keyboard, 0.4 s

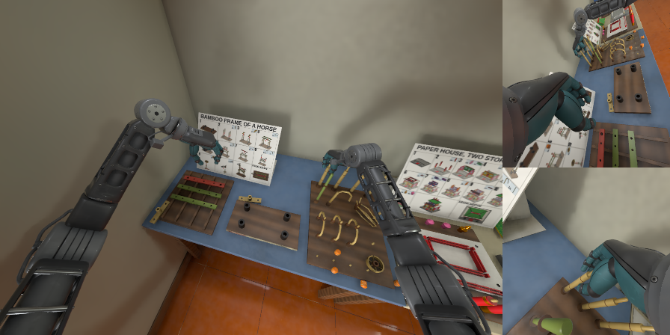R 342 577 478, 0 100 -1, 1 1 100, 26, tips 15 26 124, 24 67 125, 7 67 125, -10 40 67. L -150 435 399, 0 100 -1, -96 0 -26, 36, tips 15 -21 124, 24 -72 125, 6 -72 125, -10 -40 66. Base. Camera 715, 0 76 65, 100 0 0

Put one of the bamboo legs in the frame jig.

R> a1 f5 x1 thumb 0 2 0 index 0 -2 0 middle 0 -3 0 L> x1
